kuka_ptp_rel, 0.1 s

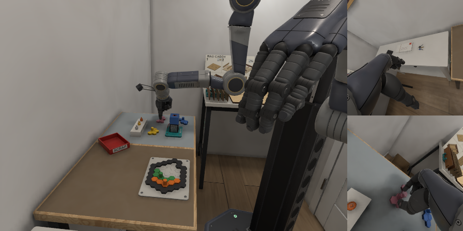R joints 47 3 -8 81 -37 -83 90, 255 -499 31, 0 1 -100, -58 -82 0, 12, tips 15 28 124, 15 66 125, 6 43 74, -10 40 66, -21 39 60. L joints 4 31 -3 120 2 -114 0, 462 202 348, 0 0 -100, -100 0 0, 96, tips 15 12 123, 21 -106 124, 4 -106 125, -13 -107 122, -28 -104 102. Torso joints 751. Base. Camera 718 345 443, -50 -77 -39, -85 53 3

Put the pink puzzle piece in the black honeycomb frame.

R: PTP_REL {A1 0.01, A2 -0.05, A3 0.03, A4 -0.16, A5 -0.02, A6 0.20, A7 0.10}
R: GRIP(12.2)
